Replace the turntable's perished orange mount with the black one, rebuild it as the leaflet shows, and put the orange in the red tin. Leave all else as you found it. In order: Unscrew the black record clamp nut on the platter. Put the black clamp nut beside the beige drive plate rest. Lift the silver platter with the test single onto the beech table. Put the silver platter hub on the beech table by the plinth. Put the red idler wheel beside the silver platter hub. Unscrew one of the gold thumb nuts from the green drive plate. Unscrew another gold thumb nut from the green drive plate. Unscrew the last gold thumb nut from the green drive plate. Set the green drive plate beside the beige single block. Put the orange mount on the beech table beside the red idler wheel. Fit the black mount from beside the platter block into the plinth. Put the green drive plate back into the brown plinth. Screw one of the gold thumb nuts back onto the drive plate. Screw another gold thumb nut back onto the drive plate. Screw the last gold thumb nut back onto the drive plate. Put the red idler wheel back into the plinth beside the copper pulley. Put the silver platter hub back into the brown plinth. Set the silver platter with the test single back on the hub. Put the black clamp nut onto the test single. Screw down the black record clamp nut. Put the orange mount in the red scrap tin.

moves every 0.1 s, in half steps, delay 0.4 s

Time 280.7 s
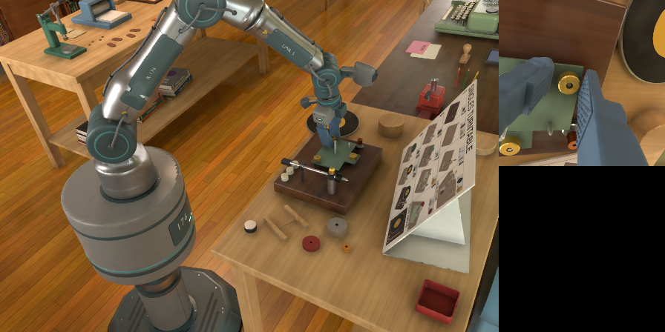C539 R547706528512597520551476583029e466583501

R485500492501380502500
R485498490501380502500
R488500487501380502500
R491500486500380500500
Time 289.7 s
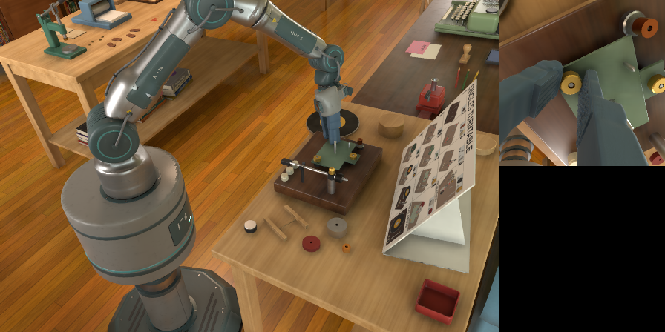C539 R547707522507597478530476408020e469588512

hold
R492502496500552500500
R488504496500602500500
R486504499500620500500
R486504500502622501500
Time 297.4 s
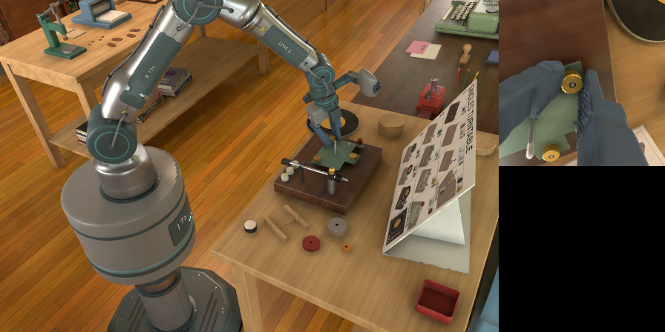C539 R549707526522597511587476543019e465582503

R501496502500502500509
R501494502
R495496498
R494490497
R494478494
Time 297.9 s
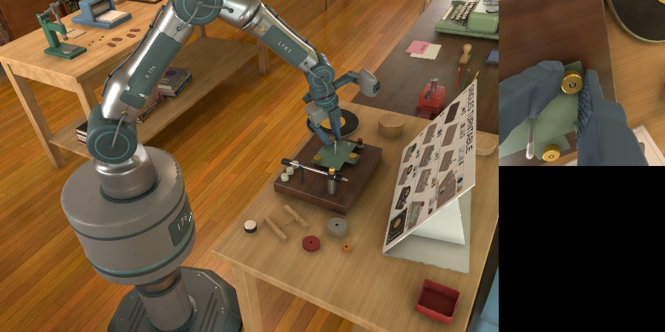C539 R549706527522597511587475543027e465582503

R492452477500506500500
R488434457501510502528
R481440428499516503500
R476458405498520504500
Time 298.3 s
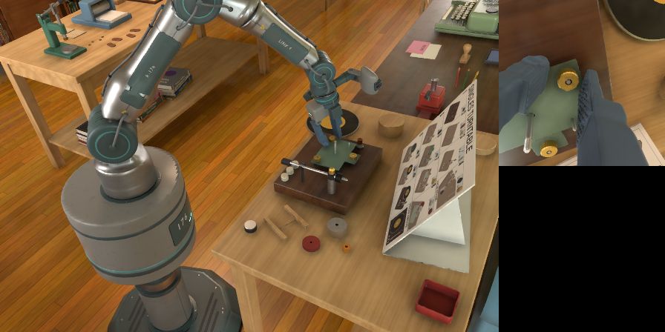C539 R549704526522597510587476542028e463580503

R473468393499520505500
R473470389499520506500
R472476390499522506500
R472482390498522504500
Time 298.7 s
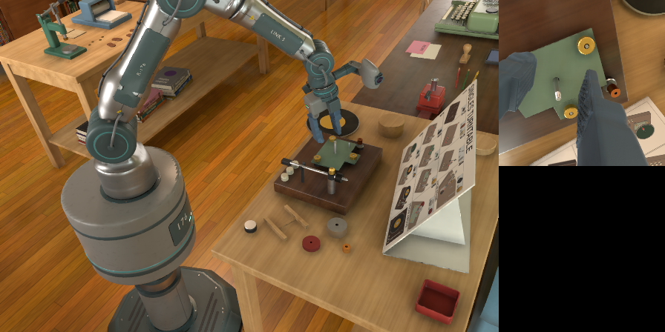C539 R546693513521597508592478533056e456574496

R470490387496522505500
R470496389497522507500
R472510391498522507500
R471522394499520506500
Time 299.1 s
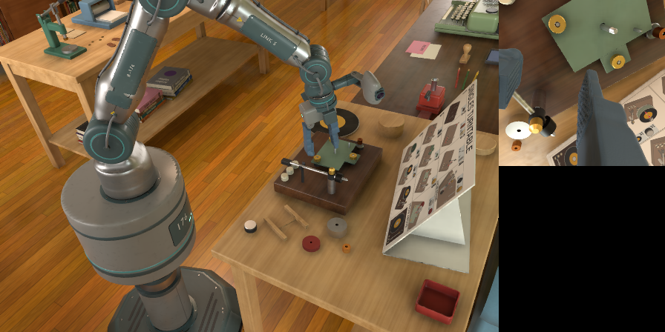C539 R541689492519598505596480520056e451570489

R472540400498520504500
R475552404498520504500
R477562409498518504500
R477566413498516504500
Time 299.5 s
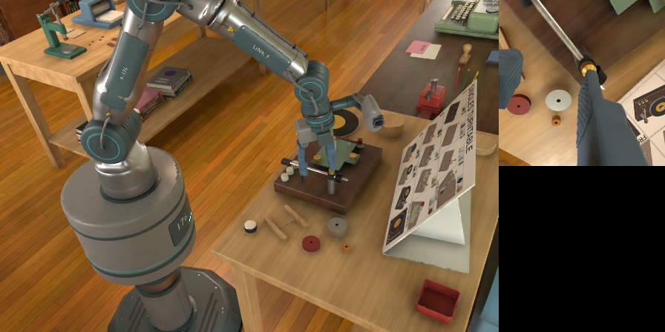C539 R535689469516599502599484505056e449569480

R478564421498516504500
R479562429498514504500
R486556454498510501500
R495548481
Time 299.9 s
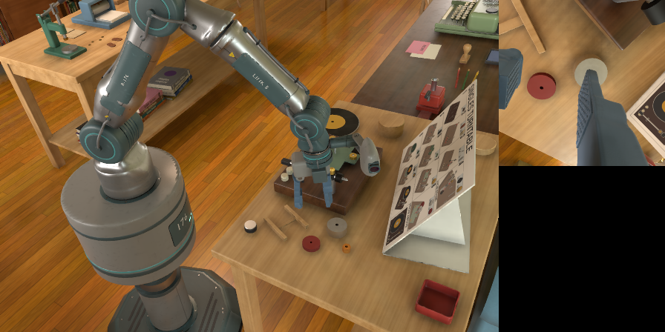C539 R530703446512599500599488490056e455574468

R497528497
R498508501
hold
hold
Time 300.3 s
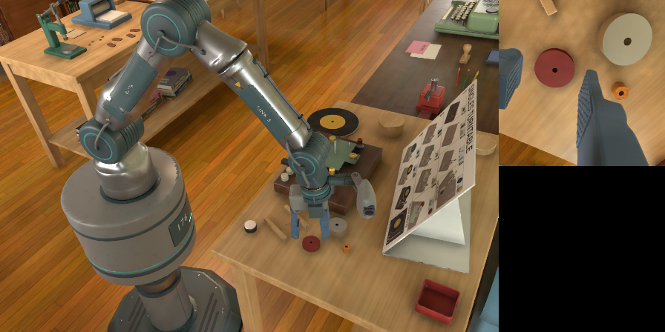C539 R527714436511599499598489482056e459580462

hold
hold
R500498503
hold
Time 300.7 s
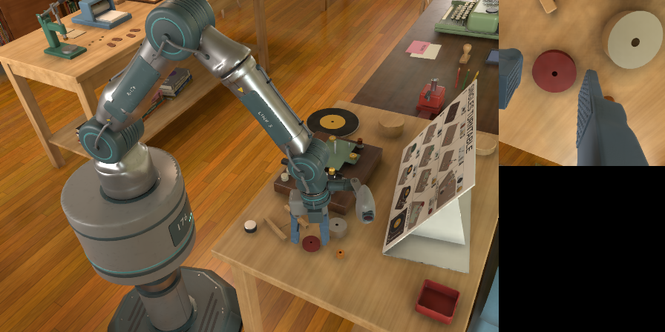C539 R527717436511599499598489483056e461581461

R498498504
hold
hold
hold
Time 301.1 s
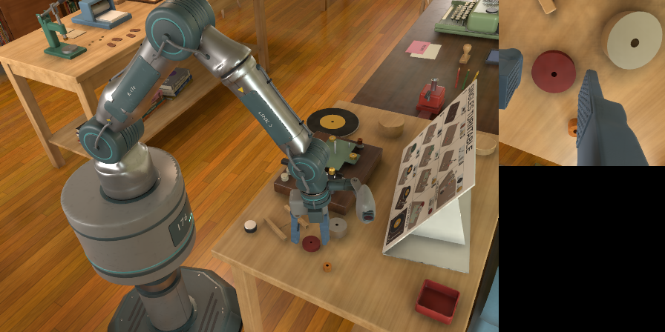C539 R527717436511599499598489483056e461581461

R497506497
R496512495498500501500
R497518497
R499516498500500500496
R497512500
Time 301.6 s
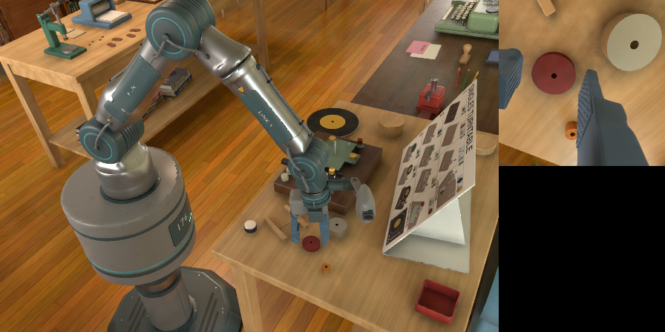C539 R527717436511599499598489483056e461581461

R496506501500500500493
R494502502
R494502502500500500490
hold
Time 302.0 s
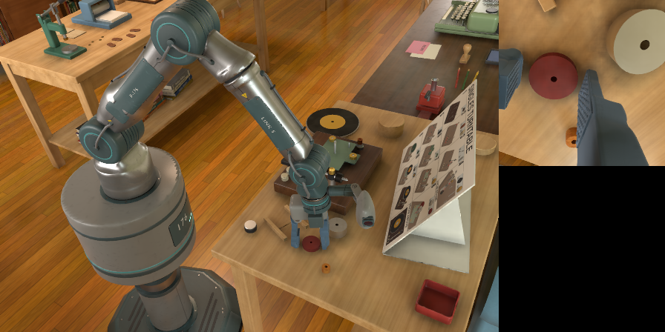C539 R527721435510599498598490483052e463584460

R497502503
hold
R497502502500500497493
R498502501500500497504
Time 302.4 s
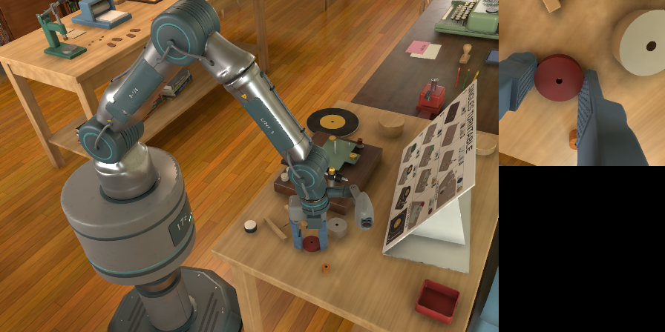C539 R526721435510600498598490483044e463584460

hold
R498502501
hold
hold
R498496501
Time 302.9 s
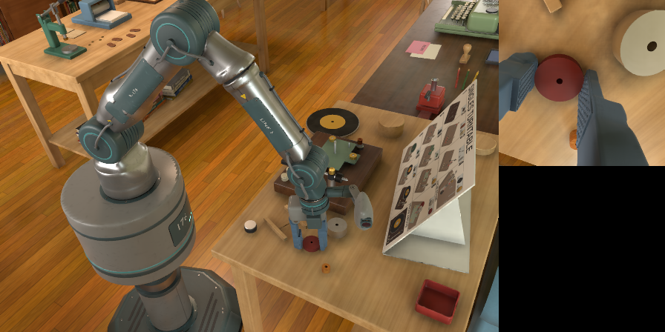C539 R526721436510599499598490483043e463584460

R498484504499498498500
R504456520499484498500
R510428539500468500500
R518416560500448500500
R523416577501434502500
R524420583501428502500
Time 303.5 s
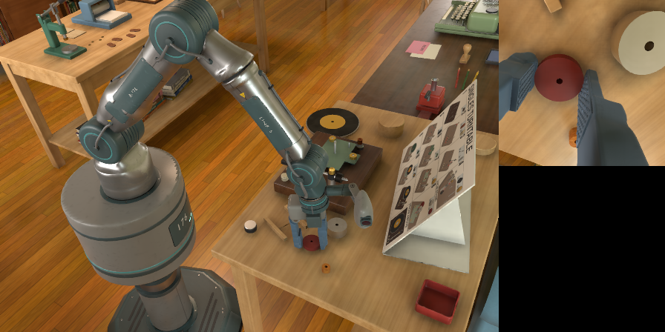C539 R526718437511599499599489487043e461581461

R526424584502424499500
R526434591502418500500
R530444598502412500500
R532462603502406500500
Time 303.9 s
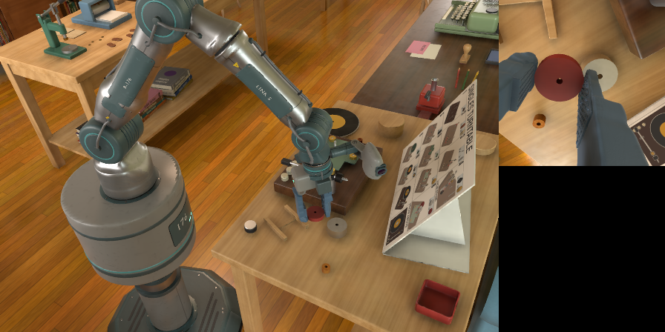C539 R531701452510600502594490531043e455574470

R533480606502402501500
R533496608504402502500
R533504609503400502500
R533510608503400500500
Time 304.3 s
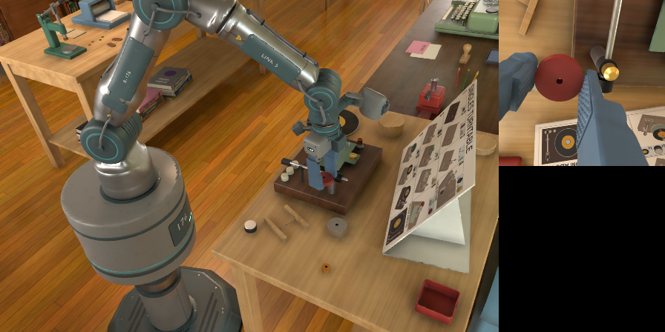C539 R536690469507600507563490577043e453572477

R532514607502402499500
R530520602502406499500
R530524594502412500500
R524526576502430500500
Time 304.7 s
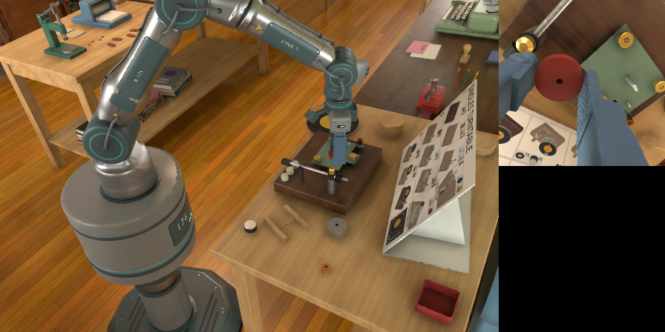C539 R545689495499600510485490598043e463578488

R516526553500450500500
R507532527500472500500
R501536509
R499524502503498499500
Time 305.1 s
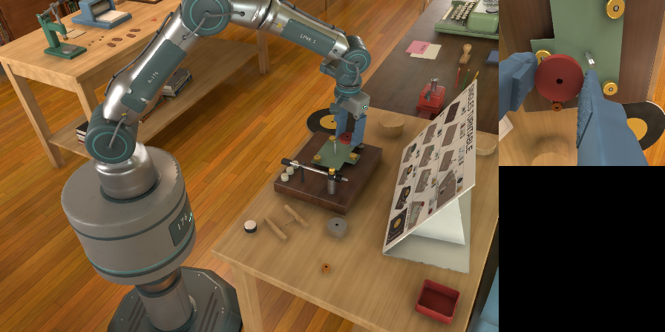C539 R551695515493599507430490570043e471587498

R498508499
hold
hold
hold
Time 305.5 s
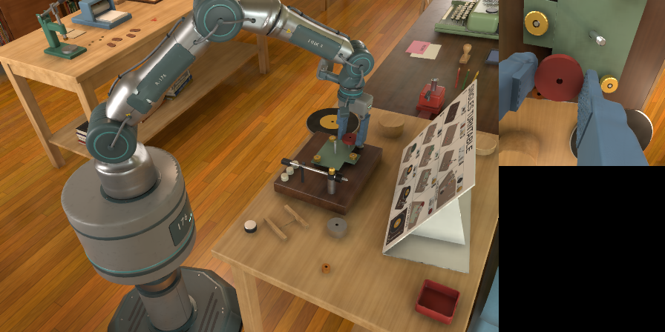C539 R552701519491599506421490561043e475591500

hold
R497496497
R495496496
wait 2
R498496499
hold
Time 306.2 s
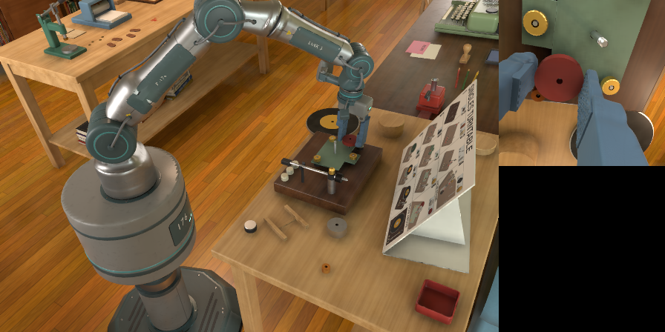C539 R553702519492599507421489561043e475592500

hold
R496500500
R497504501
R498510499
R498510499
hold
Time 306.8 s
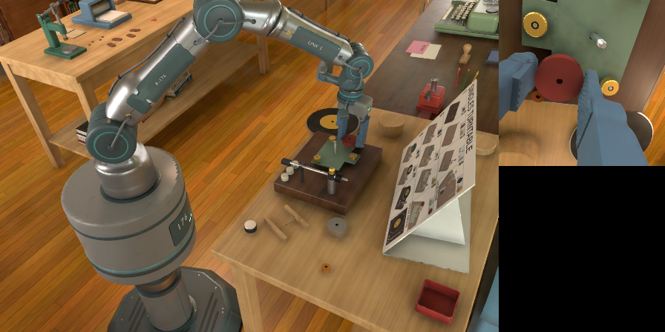C539 R552702519492599507421489561043e475592500

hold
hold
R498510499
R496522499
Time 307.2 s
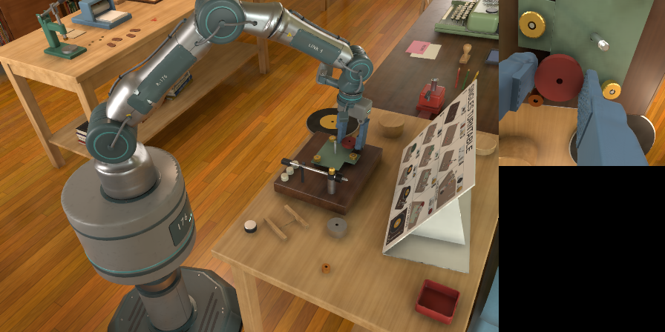C539 R552704519492599507421489561043e476593500

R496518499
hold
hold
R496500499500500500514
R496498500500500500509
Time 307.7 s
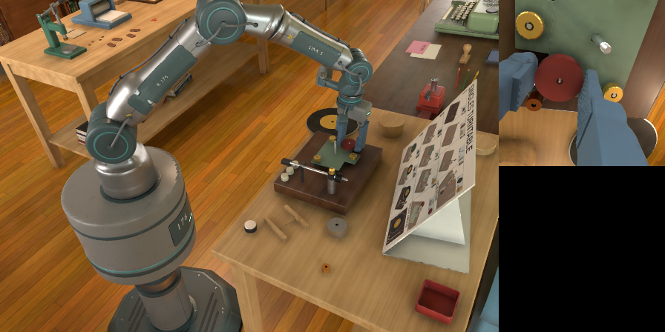C539 R552707519492599507421489561043e477594501

R496494500
R496488500
R496476499
R495460496
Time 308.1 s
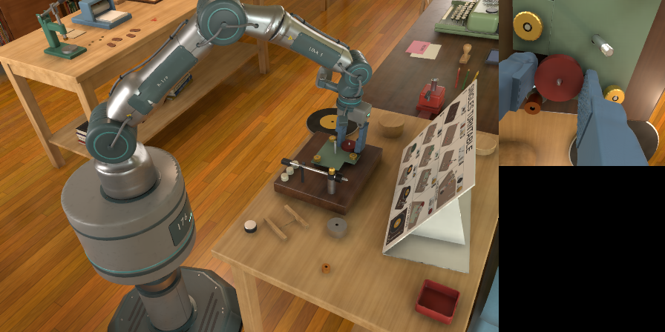C539 R552707519492599507421490561048e477594501

R493440480
R487428461498498499509
R477434433499498497500
R470446411497496497500
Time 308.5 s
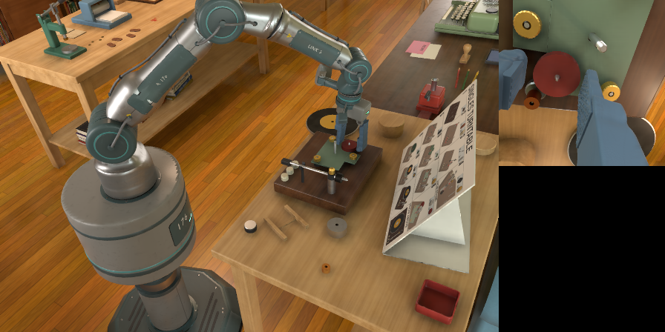C539 R552704519492599507421489561052e476593501

R469452400497496497500
R468454400496496498500
R467454400497496498500
R466458399497496498500
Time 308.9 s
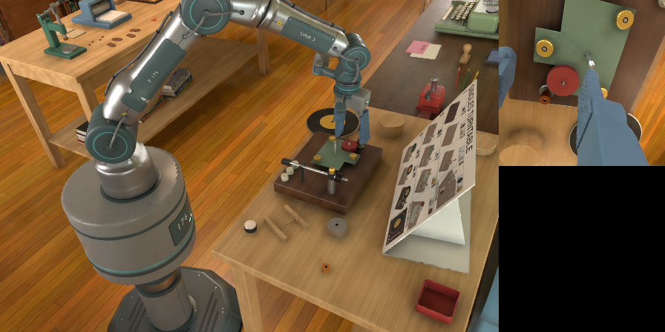C539 R548691509494600506420491560061e469585496

R467478397495496497500
R468504400
R472540411496498499500
R475568421497498497500
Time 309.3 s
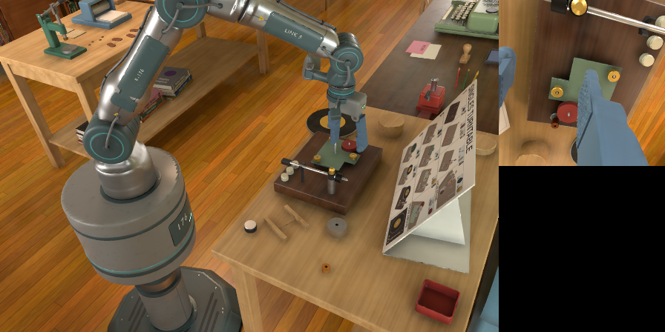C539 R542682488496600504418494557061e460576487

R478584432497498497500
R480586437497498497500
R481582442496496498500
R483576450
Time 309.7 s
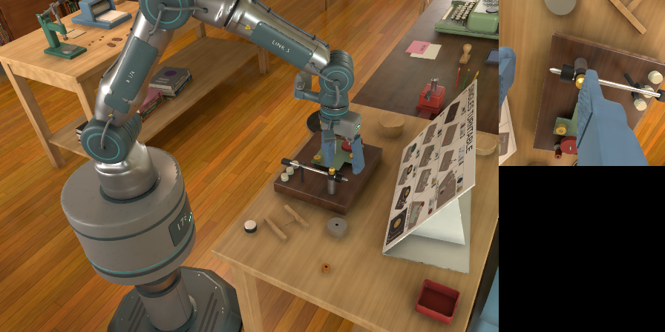C539 R536686467498600502417497556061e455573479

R487562470
R493548487499500498500
R498526497
hold
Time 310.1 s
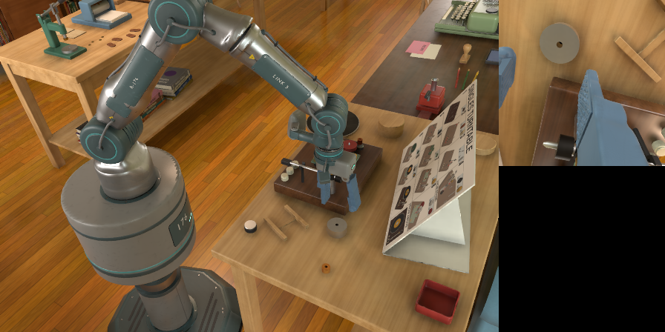C539 R532704454499600501416499554061e460578472

R498498501
hold
hold
hold
